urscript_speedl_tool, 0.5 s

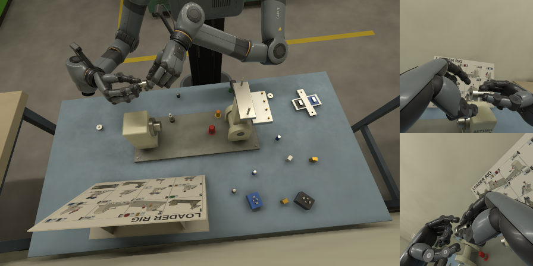R -219 469 363, 100 0 9, 9 0 -100, 6, tips 17 34 123, 24 55 124, 6 57 124, -14 43 56. L -172 468 371, -72 58 -39, -25 30 92, 29, tips 17 -15 123, 26 -77 125, 6 -44 75, -13 -40 67. Base. Camera 752, -5 92 40, 100 5 0

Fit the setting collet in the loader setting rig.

speedl(in_tool([0.000, 0.000, 0.000, 0.00, 0.00, 0.00]), a=5) # right
rq_move(255) # right
set_thumb([0.000, 0.000, 0.000]) # right
set_index([0.000, 0.000, 0.000]) # right
set_middle([0.000, 0.000, 0.000]) # right
set_ring([0.000, 0.000, 0.000]) # right
speedl(in_tool([0.005, 0.002, 0.009, 0.00, 0.00, 0.00]), a=5) # left
rq_move(179) # left
set_thumb([0.000, 0.000, 0.000]) # left
set_index([0.000, 0.000, 0.000]) # left
set_middle([0.000, 0.000, 0.000]) # left
set_ring([0.000, 0.000, 0.000]) # left
set_base([0.000, 0.000, 0.000])
